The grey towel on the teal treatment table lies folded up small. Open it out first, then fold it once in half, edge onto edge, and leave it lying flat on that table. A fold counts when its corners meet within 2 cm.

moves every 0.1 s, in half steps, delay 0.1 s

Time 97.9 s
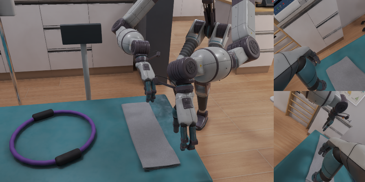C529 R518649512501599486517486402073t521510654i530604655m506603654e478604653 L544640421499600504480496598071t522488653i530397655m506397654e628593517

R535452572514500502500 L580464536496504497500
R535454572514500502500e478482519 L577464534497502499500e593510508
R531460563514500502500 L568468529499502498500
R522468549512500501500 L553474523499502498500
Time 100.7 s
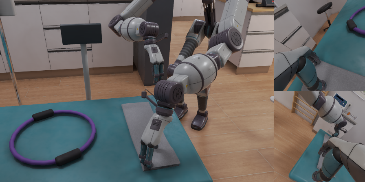C529 R528635533500600500516500401071t521512654i530604655m506603654e473600660 L516661419505599509542490590070t522488653i530397655m506398654e606583517

L502478499
L504460503m500498501
L512454507500496500500m500499500
L527458514498488501500
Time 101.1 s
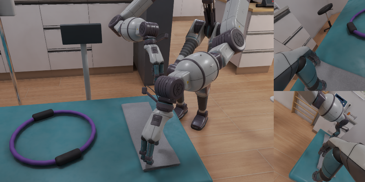C529 R528635533500600500516500401071t521512654i530604655m506603654e473600660 L516655419505600509542490590071t522488653i530397655m506396655e609584516

L548460521496478502500
L569458527496470500500
L578454533496466500500e591534504
L579454535496466500500
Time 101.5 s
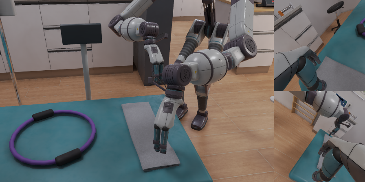C529 R528635533500600500516500401071t521512654i530604655m506603654e473600660 L528646424502600506525494597071t522488653i530397655m506396654e624591516

L580456532496466500500
L576458532495466498500
L567462527495470498500
L553470523497478499500
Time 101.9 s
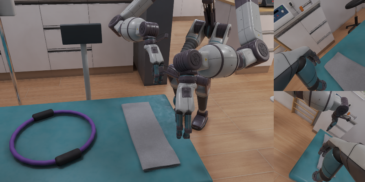C529 R528635533500600500516500401071t521512654i530604655m506603654e473600660 L544636431500600500500500600071t522488653i530397655m506396654e641597519

L530484512501486497500
L511496504
L500502500
hold
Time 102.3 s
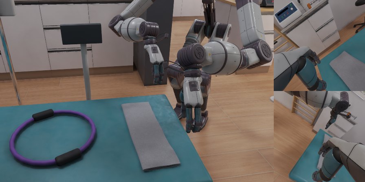C529 R528635533500600500516500401071t521512654i530604655m506603654e473600660 L550633434500600500492500600071t522488653i530397655m506396654e646599520

L500500500
hold
hold
hold
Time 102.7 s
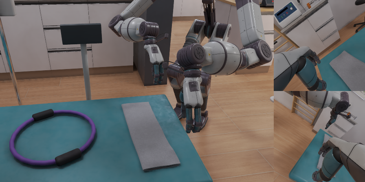C529 R528635533500600500516500401071t521512654i530604655m506603654e473600660 L550633434500600500492500600071t522488653i530397655m506396654e646599520

hold
hold
hold
hold
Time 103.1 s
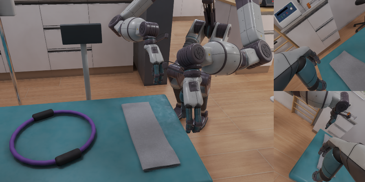C529 R528635533500600500516500401071t521512654i530604655m506603654e473600660 L550633434501600500492500600071t522488653i530397655m506396654e646599520

done
